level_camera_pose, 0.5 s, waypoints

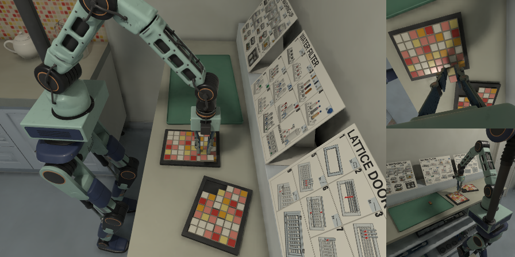R 45 756 616, 0 100 0, 100 0 -2, 24. Base. Camera 835, 1 73 69, 100 -1 0
R511689404500600500600500498024 B500500500

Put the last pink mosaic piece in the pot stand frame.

R515694382500600500596500471018
